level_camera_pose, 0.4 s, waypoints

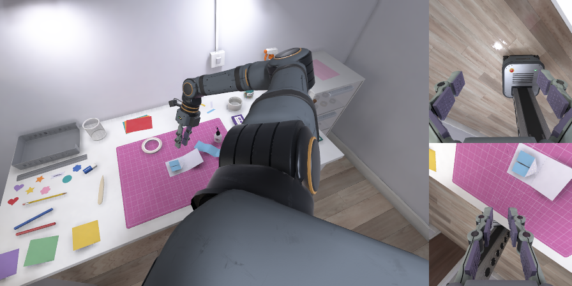R -129 622 496, -28 92 -28, 63 40 67, 24. L -524 664 -92, 0 100 0, 39 0 92, 106. Camera 858, 0 79 62, 100 0 0
R468656374472592472563540567024 L369666227500600500539500592106

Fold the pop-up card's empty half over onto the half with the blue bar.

R481671392432570481562570536024
